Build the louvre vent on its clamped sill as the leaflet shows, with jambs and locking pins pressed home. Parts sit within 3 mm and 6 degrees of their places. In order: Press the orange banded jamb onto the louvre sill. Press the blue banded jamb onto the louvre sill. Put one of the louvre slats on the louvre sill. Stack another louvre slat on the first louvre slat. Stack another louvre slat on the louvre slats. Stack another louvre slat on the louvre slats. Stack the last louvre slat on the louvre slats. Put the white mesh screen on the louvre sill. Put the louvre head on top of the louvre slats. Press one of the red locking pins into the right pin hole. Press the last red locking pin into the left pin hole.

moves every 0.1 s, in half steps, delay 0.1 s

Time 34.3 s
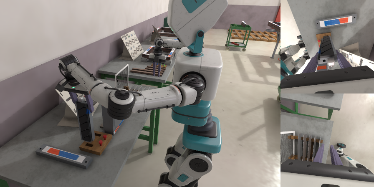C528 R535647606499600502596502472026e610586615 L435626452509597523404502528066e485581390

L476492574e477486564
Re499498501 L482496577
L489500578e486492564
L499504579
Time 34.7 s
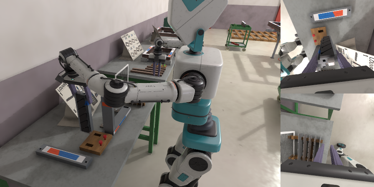C528 R535648606499600502596501472026e610586615 L430624469509597523404502528066e478579408

L507496582
L518500579501500501500
L523498577
L527498579e498492548
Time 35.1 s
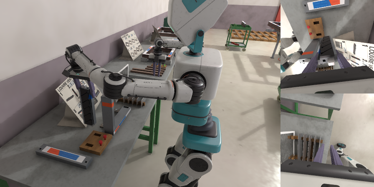C528 R535647606499600502596502472026e610586615 L432625486508597523404501528066e477578420

L528498580
L533498576
L535498573
L540498571
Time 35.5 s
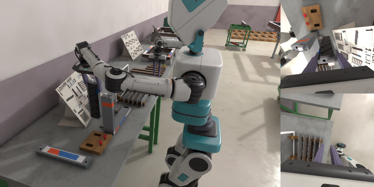C528 R535647606499600502596501472026e610585615 L439625503508597523404501528066e477577431

L545500568e506494542
L551500565
L555500561
L558498558
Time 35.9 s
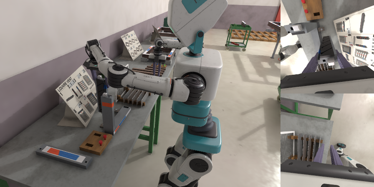C528 R535647606499600502596502472026e610587615 L449625519508597523404501528066e479577440

L558502555
L559502554
L560502555e511492535
L559500557
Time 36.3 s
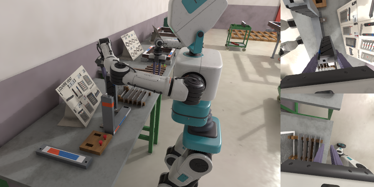C528 R535647606499600502596502472026e610587615 L462626531508597523404501528066e480577447

L556498557
L552498553
L545498546
L537502536
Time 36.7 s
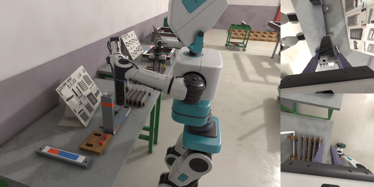C528 R535647606499600502596501472026e610586615 L473626543508597523404501528066e484576457

L530506529
L517512517
L509514505
L503508500
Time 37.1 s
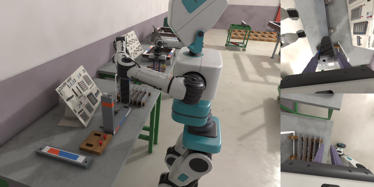C528 R535647606499600502596502472026e610586615 L479628548508597523404501528066e485577460

hold
hold
L500502497
L501506496
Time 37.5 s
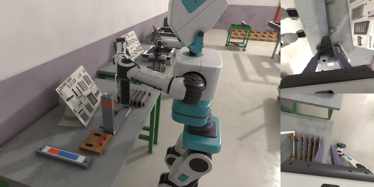C528 R535647606499600502596502472026e610586615 L479629548508597524404501528066e485578460

L501508496
L501510496
L501510499
L500510500e500498500
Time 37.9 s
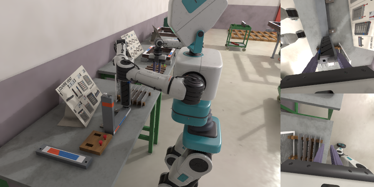C528 R535647606499600502596502472026e610586615 L479631547508597524404501528066e485579459

L499508501
L500506500
L501506499
L501508499
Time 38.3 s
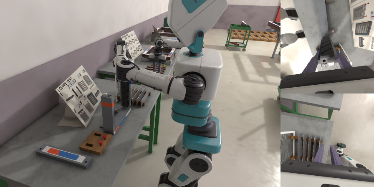C528 R535647606499600502596502472026e610587615 L479633547508597524404501528066e485579458

L500508500
L500510500
L500510500
L500510500
